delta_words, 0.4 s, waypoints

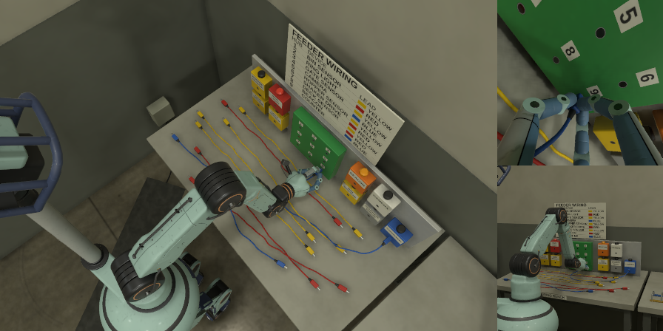R 188 1275 522, 73 36 58, 68 -47 -56, 5, tips 0 -14 145, 4 2 141, -10 9 144. Base. Camera 1343, -5 92 40, 100 5 0

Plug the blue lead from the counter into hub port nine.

R right 4 down 1 away 4 tipaway 0 close 5t500517490i489495493m517484487 B500500500
